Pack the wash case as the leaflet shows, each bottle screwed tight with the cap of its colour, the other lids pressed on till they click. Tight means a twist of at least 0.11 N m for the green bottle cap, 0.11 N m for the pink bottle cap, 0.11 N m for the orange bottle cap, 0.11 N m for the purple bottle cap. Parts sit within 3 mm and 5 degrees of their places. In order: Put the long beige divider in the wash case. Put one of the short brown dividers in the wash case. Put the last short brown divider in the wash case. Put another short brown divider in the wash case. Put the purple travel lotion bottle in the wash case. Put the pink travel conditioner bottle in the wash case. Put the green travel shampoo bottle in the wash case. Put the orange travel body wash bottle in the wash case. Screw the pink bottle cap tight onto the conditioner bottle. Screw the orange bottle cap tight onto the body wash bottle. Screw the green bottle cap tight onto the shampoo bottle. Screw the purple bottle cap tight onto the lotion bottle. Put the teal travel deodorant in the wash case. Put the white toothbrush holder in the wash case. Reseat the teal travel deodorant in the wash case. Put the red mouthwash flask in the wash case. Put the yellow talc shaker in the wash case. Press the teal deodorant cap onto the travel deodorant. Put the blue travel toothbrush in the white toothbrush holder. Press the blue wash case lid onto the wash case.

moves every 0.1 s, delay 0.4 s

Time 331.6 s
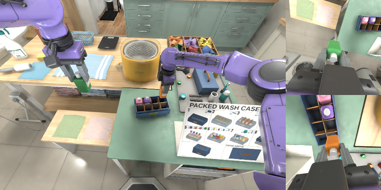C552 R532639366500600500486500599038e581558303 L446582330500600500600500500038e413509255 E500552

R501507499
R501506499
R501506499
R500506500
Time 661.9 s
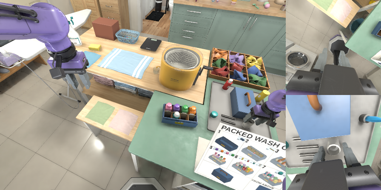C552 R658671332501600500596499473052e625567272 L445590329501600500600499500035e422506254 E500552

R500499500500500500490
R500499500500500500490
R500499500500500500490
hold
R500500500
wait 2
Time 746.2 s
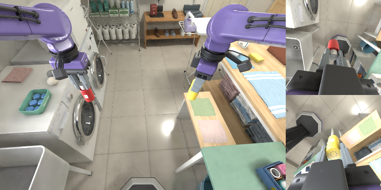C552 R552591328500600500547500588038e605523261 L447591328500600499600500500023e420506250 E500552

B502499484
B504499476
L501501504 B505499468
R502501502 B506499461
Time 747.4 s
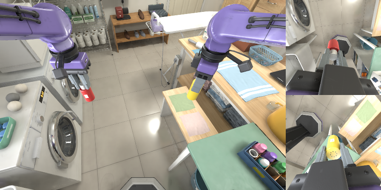C552 R552590329500600501547499588038e605523267 L447590329500600500600500500023e419506252 E500552

B513498418
R501500499 B513498417
B513498416
B513498415
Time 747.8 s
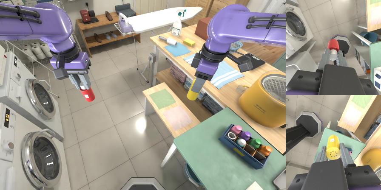C552 R552590328500600500547500588038e605523267 L447591329500600500600500500023e419506251 E500552

B513498415
L501499499 B513498416
B513498417
B513498419
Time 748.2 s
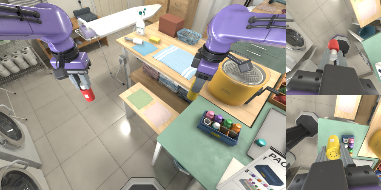C552 R552590328500600500547500588038e605523267 L447591328500600500600500500023e419506251 E500552

B512498421
B511498424
R500499499 B511498428
B510498432
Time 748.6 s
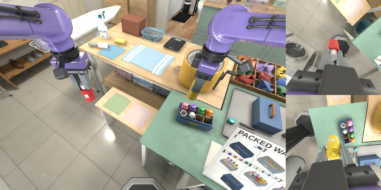C552 R552590328500600500547500588038e604523267 L447590329500600500600500500023e419506251 E500552

B509498437
L499500499 B508498442
B508498447
R499499500 B507498453
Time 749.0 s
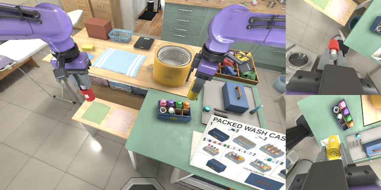C552 R552590328500600500547500588038e605523267 L447590329500600500600500500023e419506252 E500552

L499499499 B506498460
B504498467
B503498474
B502498480
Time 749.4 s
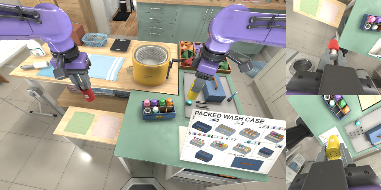C552 R552590328500600500547500588038e605523266 L447591329500600500600500500023e420506252 E500552

R499499499 B501498487
R498500500 L499500499
hold
hold
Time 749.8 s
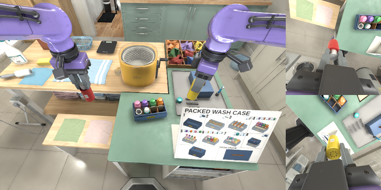C552 R552590329500600500547500588038e605523265 L447590328500600500600500500023e420506253 E500552

hold
hold
hold
hold
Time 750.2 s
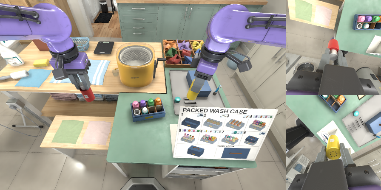C552 R552590329500600500547500588038e605523265 L447591328500600500600500500023e420506254 E500552

hold
hold
R498501502500497500500 B500500500
R496502505500494500500
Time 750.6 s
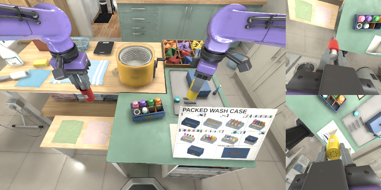C552 R552590329500600500547500588038e605523265 L447591328500600500600500500023e420506254 E500552

R493504510500489500500
R491506513500486500500
R489507516500483500500
R487508519500480500500
R487508520501479500500
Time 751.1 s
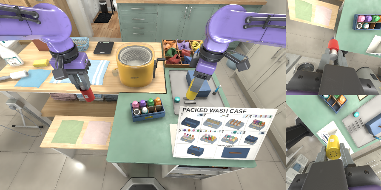C552 R551591330500600500543500590038e605523266 L447591328500600500600500500023e420506254 E500552

R487508520501479500500
R487509519501479500500
R487510519500479500500
R487510519500478500500e491515521
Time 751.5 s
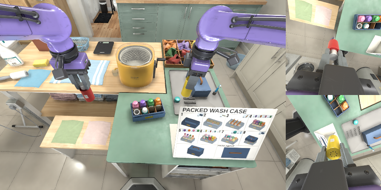C552 R547593335500600500523500597038e602525272 L447591328500600500600500500023e420506254 E500552

R487509520500478501500
R486509520501479501500
R487509520501479500500
R487509519501479500500
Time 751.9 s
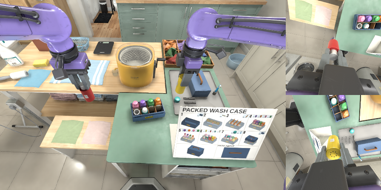C552 R543597342501600500498500600038e598528279 L447591328500600500600500500023e420506254 E500552

R488509519501479500500
R489511517500479500500
R490513513500479500500
R491517508500479500500
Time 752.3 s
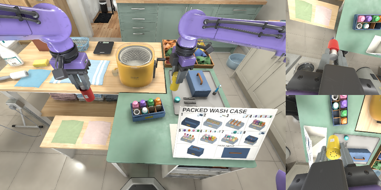C552 R538600349500600500472500596038e594533286 L447591328500600500600500500023e420506254 E500552

R493520503501479500500
R495523500501479501500e504518508
R496524499501478501500e505519508
R496524499500478500500e504519508
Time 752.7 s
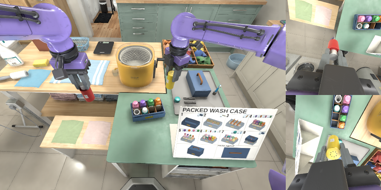C552 R534604355500600500449500586038e589538292 L447591328500600500600500500023e420506254 E500552

R495523499500479500500
R495524500500479500500
R495524500500479500500
R495524499500479500500
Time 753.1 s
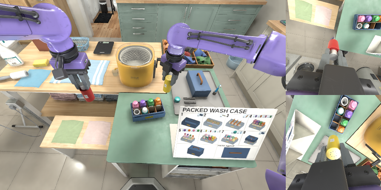C552 R532612355500600501428499570038e590543295 L447590328500600500600500500023e420506254 E500552

R495524499500479500500
R495524500501479500500
R496525500500478500500
R496525500500478500500
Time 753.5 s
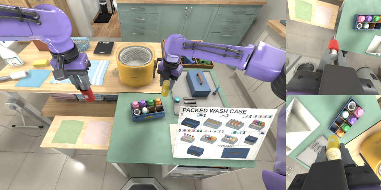C552 R531621355500600500413500549038e590550297 L447591328500600500600500500023e420506254 E500552

R497527500500479501500e500521505
R497532499501479501500e500524505
R497538498500479500500e500526504
R498540498500480500500
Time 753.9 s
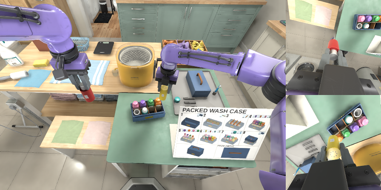C552 R529629355500600500403500525038e589555299 L447591328500600500600500500023e420506254 E500552

R499538499500482500500
R500531499501486500500
R500523499501489500500
R500513499
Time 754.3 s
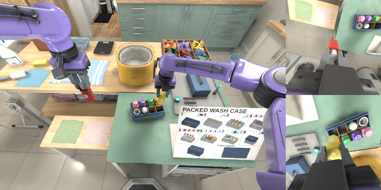C552 R528640355500600500400500500038e589562301 L447590328500600500600500500023e420506254 E500552

R500505499500497500500
hold
hold
hold
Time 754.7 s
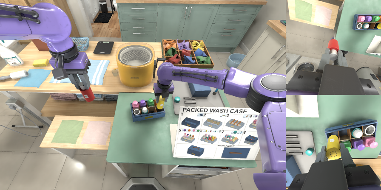C552 R528651355500600500401500484038e588568302 L447590328500600500600500500023e420506254 E500552

R500500500
R500501499
R500503499
R500504499
R500505499
R500506499
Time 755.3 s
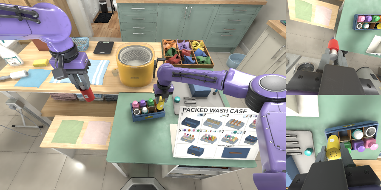C552 R528651355500600500402500482038e588569302 L447590328500600500600500500023e420506254 E500552

R500507499
R501507500
R501507500
R500507500
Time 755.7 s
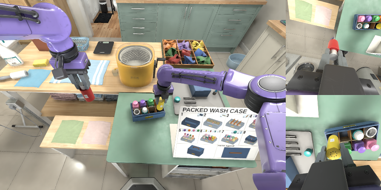C552 R528653354500600500402500482038e588570303 L447590328500600500600500500023e420506254 E500552

R500507499
R500506499
R500506499
R500507500e501507500
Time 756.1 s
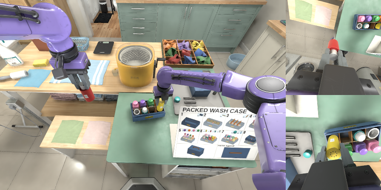C552 R528656354500600500402500482038e587571303 L447590328500600500600500500023e420506254 E500552

R500507500
R500507500
R501507500
R501507499
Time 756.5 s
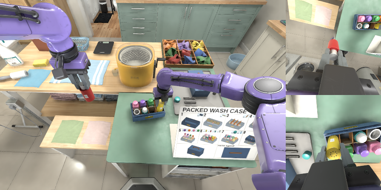C552 R528658354500600500402500482038e587572303 L447590328500600500600500500023e420506254 E500552

R500507500
R500507500
R499507500
R500507500
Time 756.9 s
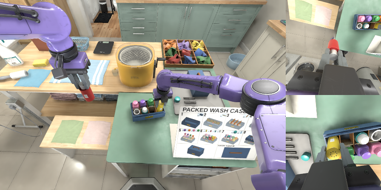C552 R528660354500600500402500482038e587574303 L447590328500600500600500500023e420506254 E500552

R500506500
R500507500
R500507500
R499507500
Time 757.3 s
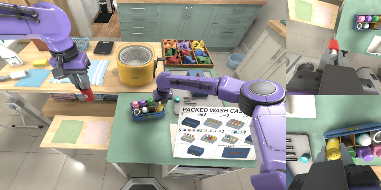C552 R528663354500600500402500482038e586575303 L447590328500600500600500500023e420506254 E500552

R500506500
R500506500
R500506500
R500506500
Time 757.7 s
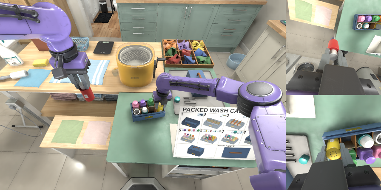C552 R528665354500600500402500482038e585576303 L447590328500600500600500500023e420506254 E500552

R500505500
R500500500
hold
hold
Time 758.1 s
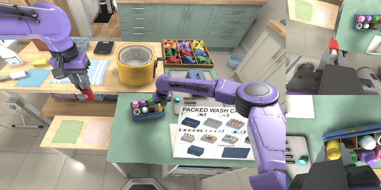C552 R528668354500600500402500482038e585578303 L447590328500600500600500500023e420506254 E500552

hold
hold
hold
R500500500500500500514
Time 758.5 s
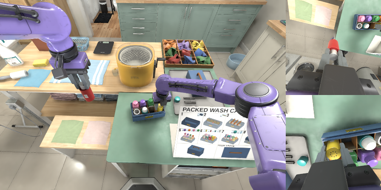C552 R528668355500600500402500482038e584578304 L447590328500600500600500500023e420506254 E500552

R501500500500500500509
hold
hold
hold
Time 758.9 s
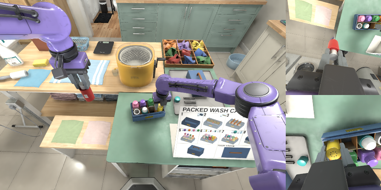C552 R528668355500600500402500482038e584578304 L447590328500600500600500500023e420506254 E500552

hold
R500495500
R500490500
R500483500
R501477500
R501473500
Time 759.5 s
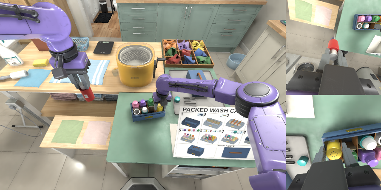C552 R528668355500600500402500482047e585578304 L447590328500600500600500500023e420506254 E500552

R502471502
R505475505500505500500
R509479509500511500500e505492498 L501500500
R514486512500516500500 L504502501
